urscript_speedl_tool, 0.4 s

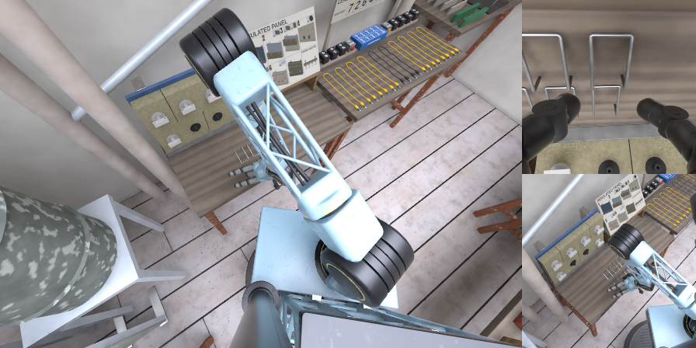R -25 932 466, -40 79 46, -82 -10 -56, 53, tips 0 -39 176, 30 125 157, 0 37 178, -30 125 157. Base. Camera 1015, 0 91 42, 100 0 0

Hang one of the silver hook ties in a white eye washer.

speedl(in_tool([0.030, 0.011, 0.019, 0.06, 0.05, -0.06]), a=5)
rq_move(167)
set_thumb([0.000, 0.000, 0.000])
set_index([0.000, 0.000, 0.000])
set_middle([0.000, 0.000, 0.000])
set_ring([0.000, 0.000, 0.000])
set_base([0.000, 0.000, 0.000])
